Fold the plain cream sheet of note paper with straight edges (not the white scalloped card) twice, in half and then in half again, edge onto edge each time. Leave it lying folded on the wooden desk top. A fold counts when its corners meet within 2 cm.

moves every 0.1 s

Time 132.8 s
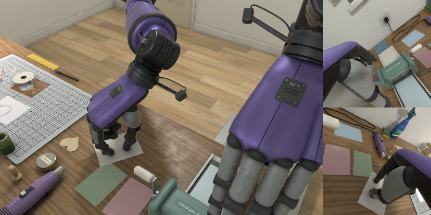C542 R466665387500600500408500461009t526556718i527607719m511576630r483570616l463568605e481593525 L540613328500600500558500581168t526518716i537318718m507317719r478316713l451319680e675530312

R500501501
R500502501
R500503502t500500499
R501499501 L501499501
hold
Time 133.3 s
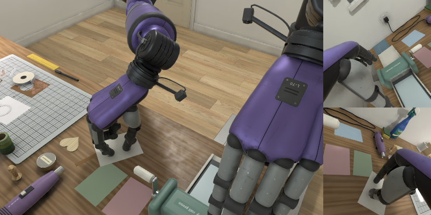C542 R466665387500600499408500461009t526556717i527607719m511576630r483570616l463568605e481593525 L540613328500600500558500581168t526518716i537318718m507317719r478316713l451319680e675530312

hold
hold
hold
R500499501
hold
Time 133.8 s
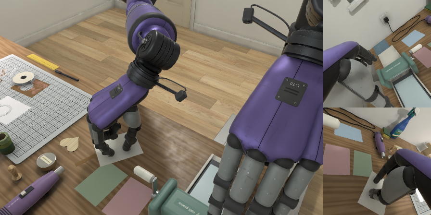C542 R466665387500600500408500461010t526556717i527607719m511576630r483570616l463568605e481593525 L540613328500600500558500581168t526518716i537318718m507317719r478316713l451319680e676530312

R500500501
hold
R501501501
hold
hold
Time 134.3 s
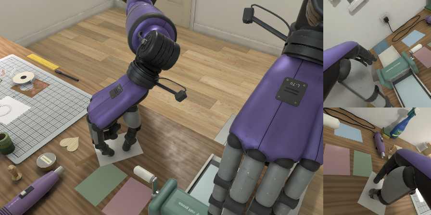C542 R466665387500600499408499461009t526556717i527607719m511576630r483570616l463568605e481593525 L540613328500600500558500581168t526518716i537318718m507317719r478316713l451319680e676530312

R502501503
R504501505500498500500t500500501i499502501
R506501507500497500500
R508502509500497500500i499501500
R510502511501496499500
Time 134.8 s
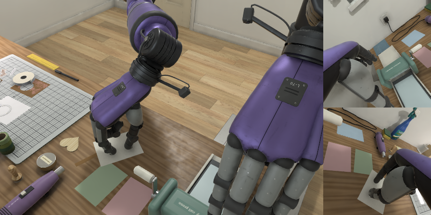C542 R468665390499600499409499458008t527558718i527609720m511576630r483570616l463568605e481593528 L540613328500600500558500581168t526518716i537318718m507317719r478316713l451319680e676530312

R511502511501495499500
R511502511500495500500t499497500
R511502512500496500500
R510501512501496499500t499496500i499500500
R510501510501496499500
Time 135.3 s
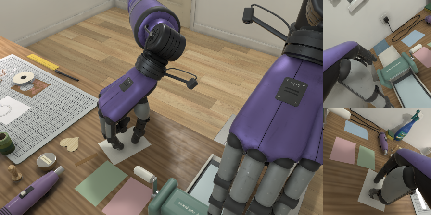C542 R473665395499600499413499450010t526556717i527608720m511576630r483570616l463568605e480592535 L540613328500600500558500581168t526518716i537318718m507317719r478316713l451319680e676530312

R509502509501496499500t499497501
R508502509501496499500
R506502507
hold
hold
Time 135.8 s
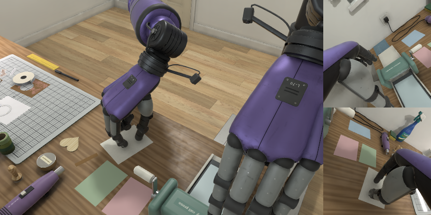C542 R476665397500600499415500447011t526555718i527609720m511576630r483570616l463568605e479591539 L540613328500600500558500581168t526518716i537318718m507317719r478316713l451319680e676530312

R502502502
Rt500499500
R502502503500499500500
R503502505
R504502506500498500500i500499499
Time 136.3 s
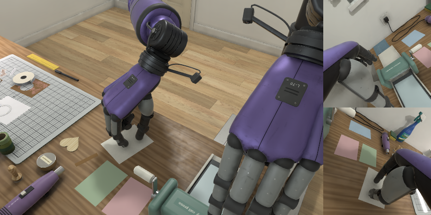C542 R476665398500600499416499446011t526555718i527609720m511576630r483570616l463568605e479591539 L540613328500600500558500581168t526518716i537318718m507317719r478316713l451319680e676530312

R505502507501498500500
R505502508501498500500t500499500
R505502508500498500500
R505502509500497500500i500501501
R505502509500497500500i500502501
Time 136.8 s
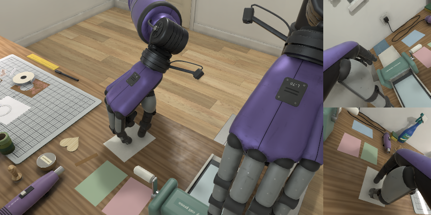C542 R479665401500600499419499442009t527556717i527608719m511576630r483570616l463568605e478590543 L540613328500600500558500581168t526518716i537318718m507317719r478316713l451319680e676530312

R505502509500497500500t499501500i500498500m500500498r500500498l500500498
R506503510501497500500t500507499i501493498m500499494r500500495l501500495
R506503511501497499500t500506499i500495498r500500495
R507502510501497499500t499502500i500498500m500500494r500500495l501501496
R506502510500497500500t498497501i499503501m500500494r500501495l501501496
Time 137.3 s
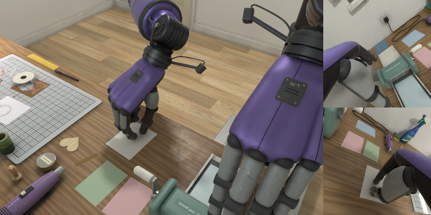C542 R481665405500600499422500438000t527563716i528602718m511576623r483570610l463569599e477588548 L540613328500600500558500581168t526518716i537318718m507317719r478316713l451319680e676530312

R506502510500497500500t499496501l500501496
R506502511501497500500t499496501i499503501m500500498r499502498l500501499
R506503511501496500500m500500503r499501502l500500502
R506503511m500500505r500500504l501499504
R506503511501497499500m500500505r500499505l501499504
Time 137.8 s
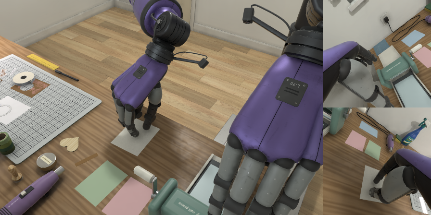C542 R484665410499600499425499434006t526560717i527607720m511576624r483571610l463569600e476586553 L540613328500600500558500581168t526518716i537318718m507317719r478316713l451319680e675530312

R507503511501497499500m500500504
R507503510501497499500r500500502l500500502
R506503510501497499500
R505503510501497499500r500500501
R505503509501498499500
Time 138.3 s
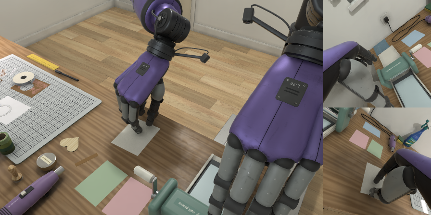C542 R486665414499600499429499429006t526559717i527607720m511576627r483571613l462569602e475584558 L540613328500600500558500581168t526518716i537318718m507317719r478316713l451319680e676530312

R506503508501498499500
R505503508501498500500
R504503508501498500500
R503503507
R502503504501499499500
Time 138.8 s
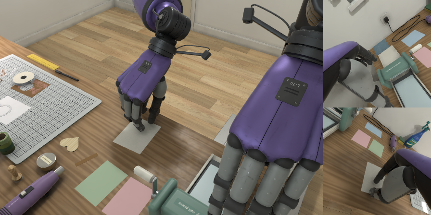C542 R488665416499600499431498427006t526560717i527607720m511576627r483571613l462569602e475582561 L540613328500600500558500581168t526518716i537318718m507317719r478316713l451319680e676530312

R502503503
hold
hold
R501496501501499500500m499500501
R501492501502498499500t500494501i500503500m499500502r500500501l501500501
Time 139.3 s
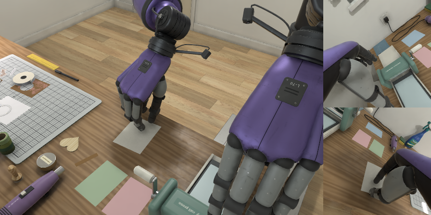C542 R488664416499600499432499426006t526559717i527606720m511576627r483571613l462569602e474582562 L540613328500600500558500581168t526518716i537318718m507317719r478316713l451319680e676530312

R499491499502497499500t500488501i499510500m499500503r500500502l501499502
R498493497501496499500t500487500i499512500r500500502
R495495493500495500500m500500501
R492497490500493500500
R490499487500492499500
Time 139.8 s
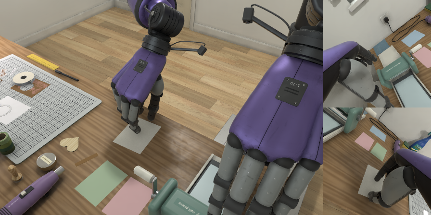C542 R485662413500600502440501420026t526545718i527618720m511576630r483570615l463568604e471579559 L540613328500600500558500581168t526518716i537318718m507317719r478316713l451319680e676530312

R488498484499492499500
R488498485499493500500
R489497487498494500500
R492500489498496500500
R493503491498498500500
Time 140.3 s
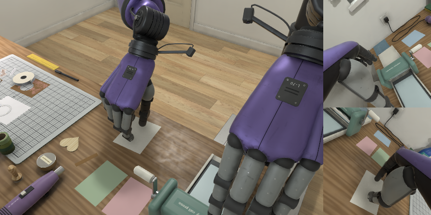C542 R479662405501600503450502414026t526545718i527618720m511576630r483570615l463568604e467576555 L540613328500600500558500581168t526518716i537318718m507317719r478316713l451319680e676530312

R496507494498499500500
R497508495e501504489
R499505498
R500501500499500501500
hold
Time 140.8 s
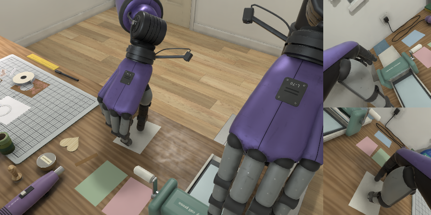C542 R478665403500600501451501413026t526545718i527618719m511576630r483570615l463568604e467576553 L540613328500600500558500581168t526518716i537318718m507317719r478316713l451319680e676530312

Ri499502500
Ri499502500
hold
Ri499503500
hold
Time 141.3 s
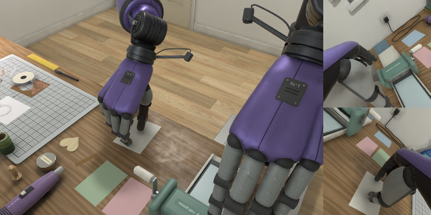C542 R478665403500600501451501413026t526545718i526618719m511576630r483570615l463568604e467576554 L540613328500600500558500581168t526518716i537318718m507317719r478316713l451319680e676530312

R500501501
hold
hold
Ri499503501
R501501502i499504501
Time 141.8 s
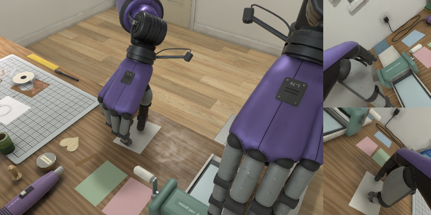C542 R478665403500600501451501413026t526545718i526618719m511576630r483570615l463568604e467576554 L540613328500600500558500581168t526518716i537318718m507317719r478316713l451319680e676530312

R502501503
R503502505
R504501506500501500500
R505501508
R505502509501502499500i499500500
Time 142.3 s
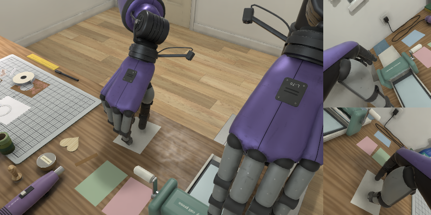C542 R479665406500600500450500414028t526545718i526622720m511576630r483570615l463568604e467576556 L540613328500600500558500581168t526518716i537318718m507317719r478316713l451319680e676530312

R506502509i499499499
R506502509501501500500i500498499
R507502509501501500500i500497499
R507501510501502500500
R507501510t500502500i500498500m500500499
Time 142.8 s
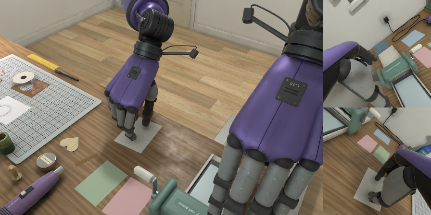C542 R482665410500600500447500415027t526545717i526620719m511576630r483570615l463568604e469576559 L540613328500600500558500581168t526518716i537318718m507317719r478316713l451319680e675530312

R507501510500501500500t501506499i501494499m500500495r500501496l500501497
R507502510500501499500t501510498i501491498m500499494r500500495l501501495
R507502510501502499500t501507499i501493499m500499494r500500495
R506501509501502500500t500501500i500498500m500500494r500500495l501501496
R507500509t500497501i500502501m500500494r500501495l501501496
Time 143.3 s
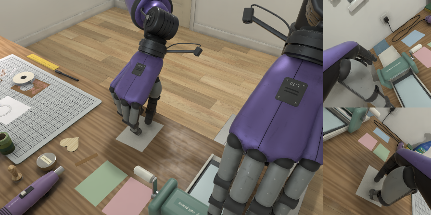C542 R485665414500600499445500417014t527554716i527612718m511576621r483571608l463570598e470577562 L540613328500600500558500581168t526518716i537318718m507317719r478316713l451319680e675530312

R506501510500501500500t500490502i499507502m500499506r500500504l500498504
R506502510500502500500i499508501m500500510r500498506l500499507
R506502509t499492501i498507501l500499507
R506502508501501500500r499500503
R505502508501501500500t499494501i499500500r499501502
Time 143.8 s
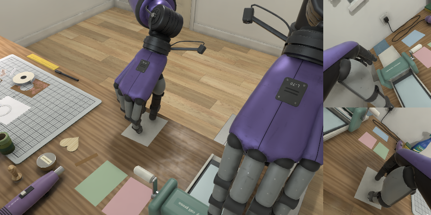C542 R488665418500600499443499418028t526545717i526623720m511576630r483569614l463568604e471577566 L540613328500600500558500581168t526518716i537318718m507317719r478316713l451319680e675530312

R505502508i500497500
R505502507r500501501
Rt500497500i500496499
hold
Ri500497499
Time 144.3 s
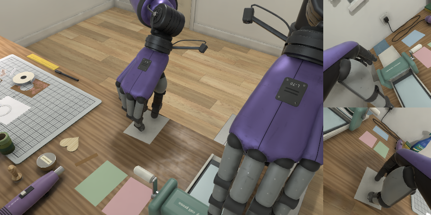C542 R489665419500600499442500418027t526544717i526619719m511576630r483570615l463568605e471577567 L540613328500600500558500581168t526518716i537318718m507317719r478316713l451319680e675530312

hold
R502502502500501500500t501498501
R503501504
R504501506t501499501
R505501508
